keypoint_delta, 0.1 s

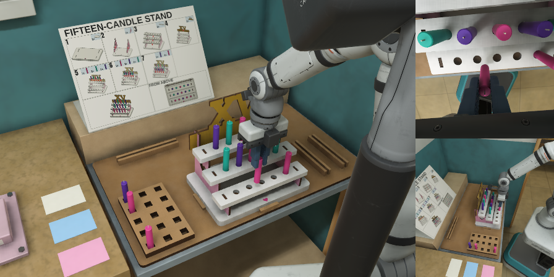R 135 646 750, -1 100 0, 88 1 48, 14. Base. Camera 1609, 1 61 79, 100 -1 0

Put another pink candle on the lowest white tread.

R535501528513500509489499495 B500500500
